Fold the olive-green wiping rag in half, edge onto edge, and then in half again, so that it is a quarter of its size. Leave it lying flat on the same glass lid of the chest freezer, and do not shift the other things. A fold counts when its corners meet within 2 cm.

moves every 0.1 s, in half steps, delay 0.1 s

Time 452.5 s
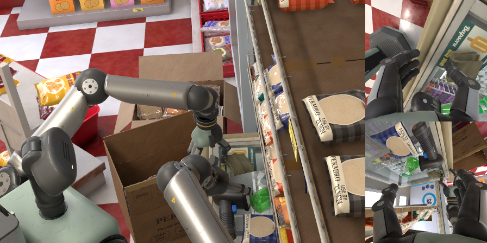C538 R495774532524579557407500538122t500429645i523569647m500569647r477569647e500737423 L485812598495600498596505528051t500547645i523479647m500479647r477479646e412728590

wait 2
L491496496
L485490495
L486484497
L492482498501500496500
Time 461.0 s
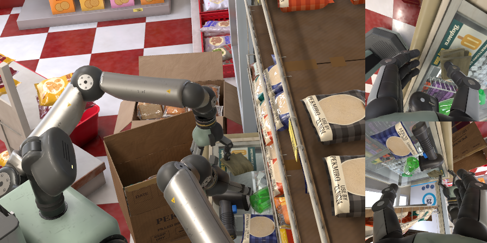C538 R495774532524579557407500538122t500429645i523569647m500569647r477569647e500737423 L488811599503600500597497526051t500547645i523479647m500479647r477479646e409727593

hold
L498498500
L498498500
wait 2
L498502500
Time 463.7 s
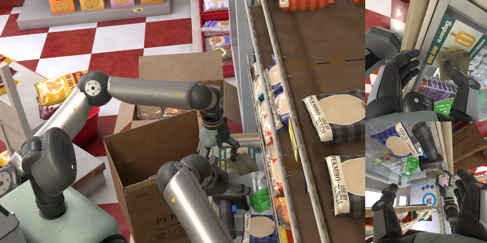C538 R495774532523579557407500538122t500429645i523569647m500569647r477569647e500737423 L493812599503600500597497526051t500547645i523479647m500479647r477479646e413730590

L498486502
L498486502
L496486499
L496486499
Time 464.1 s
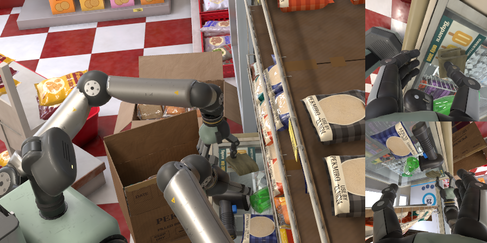C538 R495774532524579557407500538122t500429645i523569647m500569647r477569647e500737423 L493809599503600500597497526051t500547645i523479647m500479647r477479646e413729589

L498486500
hold
L498496500
hold
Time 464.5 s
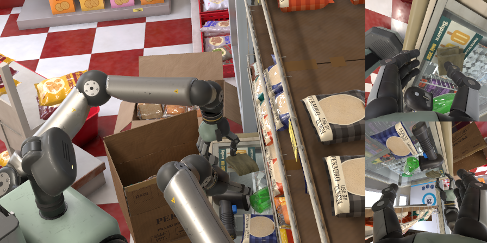C538 R495774532523579557407500538122t500429645i523569647m500569647r477569647e500737423 L493807599503600500597497526051t500547645i523479647m500479647r477479646e413728588

hold
Lt500506500m500502500
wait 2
Lt500504500
Lt500504500
hold
Lt500503501
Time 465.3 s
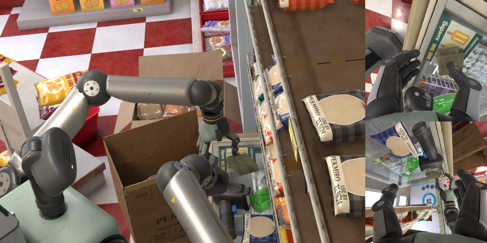C538 R495774532523579557407500538122t500429645i523569647m500569647r477569647e500737423 L493807599503600500597497526056t500555645i523479647m500480647r477479646e413728588

Lt500503501
Lt500503501
Lt500504500
Lt500504500
Lt500504500
Lt500504500
Lt500504500e498492491
Lt500504500e495484485
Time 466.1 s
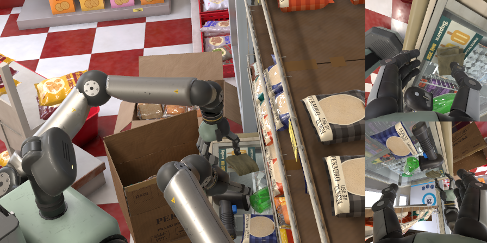C538 R495774532523579557407500538122t500429645i523569647m500569647r477569647e500737423 L493807599503600500597497526064t500562646i523479647m500481647r477479646e413728588

Lt500504500e495482485
Lt500504499e495484485
L504498501500498500500t500504499
L514498501500494502500t500504499
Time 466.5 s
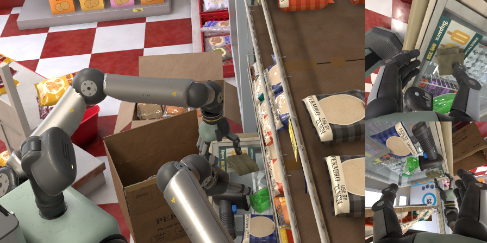C538 R495774532524579557407500538122t500429645i523569647m500569647r477569647e500736423 L493807599503600501597497526068t500566645i523479647m500481647r477479646e412724584

L522500501500490502500
L525500499500490502500t500503500
L523498499500490502500t500503500
L523498499500490502500t500503500
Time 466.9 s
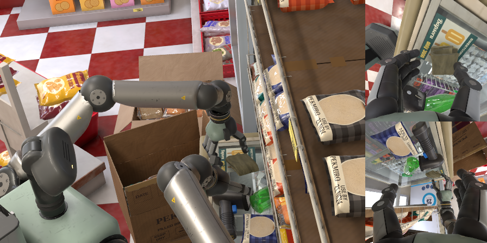C538 R495774532523579557407500538122t500429645i523569647m500569647r477569647e500736423 L498807599501600500595499532072t500570645i523479647m500481647r477479646e417727580

L520502500500490502500
L516508500500492500500
L508516500500496500500
L500520500
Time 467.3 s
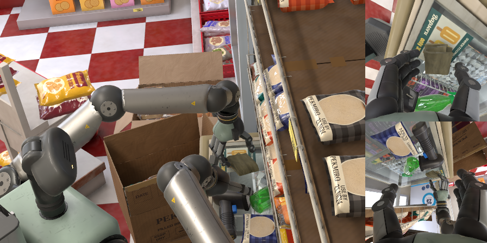C538 R495774532524579557407500538122t500429645i523569647m500569647r477569647e500736423 L503808599500600500592500538074t500572645i523479647m500481647r477479646e423733576

L498524500
L498524500
L496518499
hold
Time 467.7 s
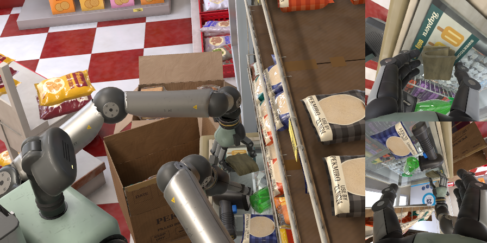C538 R495774532524579557407500538122t500429645i523569647m500569647r477569647e500736423 L503814599500600500592500538074t500572645i523479647m500481647r477479646e424735577

hold
hold
hold
L498502500
L498506500498500502500
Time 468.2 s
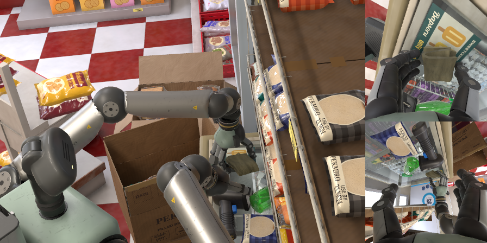C538 R495774532524579557407500538122t500429645i523569647m500569647r477569647e500736423 L503814599500600500592500538074t500572645i523479647m500481647r477479646e424735577

L498506500
hold
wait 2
Lt500498500i500504501m500504501r500504501
hold
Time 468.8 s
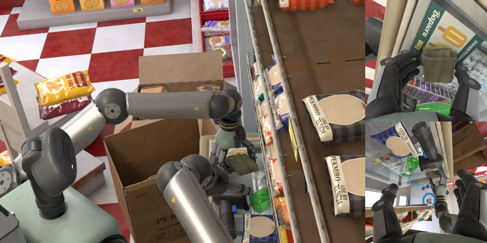C538 R495774532523579557407500538122t500429645i523569647m500569647r477569647e500736423 L503815599499600499592501538074t500572645i523479647m500481647r477479646e425737577

Li500505500m500504500r500504500
Li500505499m500506499r500504499
hold
hold
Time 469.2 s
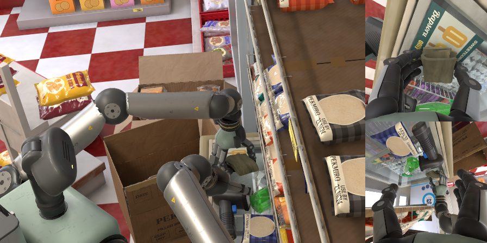C538 R495774532524579557407500538122t500429645i523569647m500569647r477569647e500736423 L503815599499600499592501538068t500570645i523483647m500485647r477483647e425737577

hold
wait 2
Li500503501m500506499r500503501
hold
Li500504501r500503501
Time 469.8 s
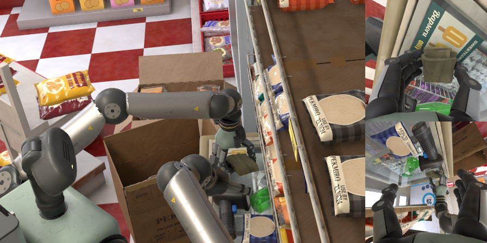C538 R495774532524579557407500538122t500429645i523569647m500569647r477569647e500736423 L503815599499600499592501538064t500570645i523486647m500489647r477485646e425737577

Li500505499r500504500
Lr500505499
hold
hold
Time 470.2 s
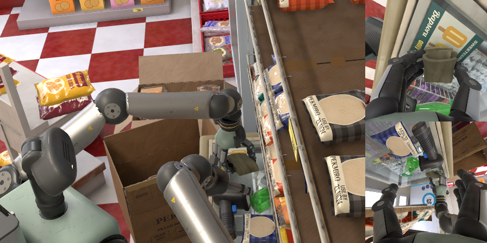C538 R495774532524579557407500538122t500429645i523569647m500569647r477569647e500736423 L503815599499600499592501538059t500570645i523491647m500494646r477489647e425737577

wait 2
Li500505498m500503498r500505498
hold
Li500504498m500503498r500504498
Li500503498m500503498r500502498
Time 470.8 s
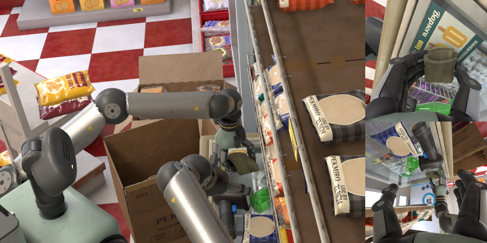C538 R495774532524579557407500538122t500429645i523569647m500569647r477569647e500736423 L503815599499600499592501538057t500570645i523494645m500496645r477495645e425737577

Lr500502498
Lm500502498
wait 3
L496498499500500502500
L496498499499500504500
hold
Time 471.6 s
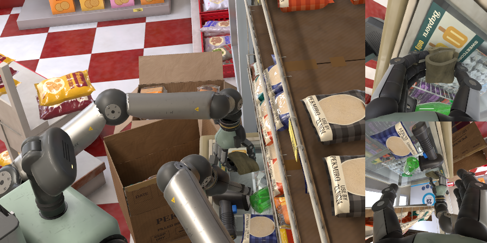C538 R495774532524579557407500538122t500429645i523569647m500569647r477569647e500736423 L503815599498600499592503538054t500570645i523497644m500499642r477497643e425737577

hold
hold
Lt500498500i500503498m500503498r500502499
hold
Li500503498m500503498
Li500502498m500502498
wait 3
